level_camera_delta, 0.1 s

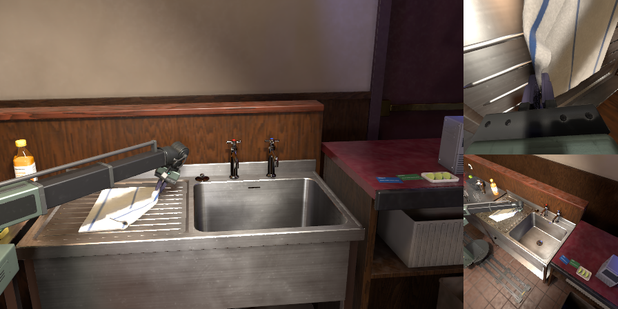R -313 646 1606, -49 87 -4, -86 -49 -11, 8. Base. Camera 966, 0 30 95, 100 1 0

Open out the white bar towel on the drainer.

R502505501499500495515
